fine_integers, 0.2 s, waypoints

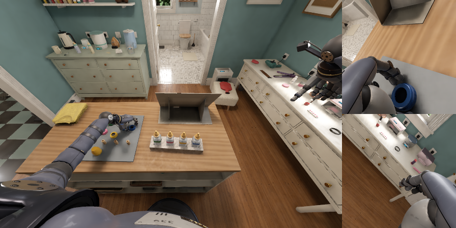R 604 -453 405, 0 0 -100, 43 -90 0, 96, tips 15 -12 123, 21 106 124, 4 106 125, -13 107 122, -28 104 102. L 549 396 25, 2 0 -100, -90 43 -2, 57, tips 15 -11 125, 24 -83 126, 7 -83 126, -10 -40 66, -21 -39 59. Base. Camera 128 16 705, 66 14 -74, 20 -98 0
60404,-45258,40499,30620,6847,-77,9600,1496,-1198,12308,2111,10566,12424,396,10619,12530,-1254,10669,12162,-2815,10436,10222,54919,39634,2532,-16711,26438,-154,5728,1542,-1051,12455,2352,-8272,12562,654,-8287,12552,-985,-4030,6601,-2145,-3923,5950,0,0,0

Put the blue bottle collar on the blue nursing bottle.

60387,-45277,40499,30620,6846,-75,9600,1493,-1192,12310,2112,10562,12425,393,10616,12531,-1256,10666,12164,-2816,10434,10224,54937,39623,2499,-16709,26422,-156,5622,1496,-1250,12456,2354,-8072,12563,652,-8092,12551,-986,-4014,6641,-2123,-3924,5955,-2,10,1
